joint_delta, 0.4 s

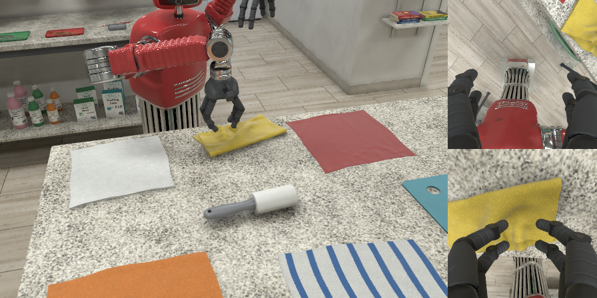R joints -38 121 66 94 -70 98 -18, 536 -384 940, 1 0 -100, -63 -77 0, 39, tips 18 -28 146, 18 28 146, -18 28 146, -18 -29 146. L joints 159 -3 -110 57 -33 105 -32, 468 -57 1153, 0 0 -100, 0 -100 0, 126, tips 18 74 147, 18 -74 147, -18 -74 147, -18 74 147. Torso joints 233. Camera 1117 -1266 1549, -46 70 -55, 84 54 -2

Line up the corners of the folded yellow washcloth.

R508463495524488508426501t500500500i500500500m500500500r500501500
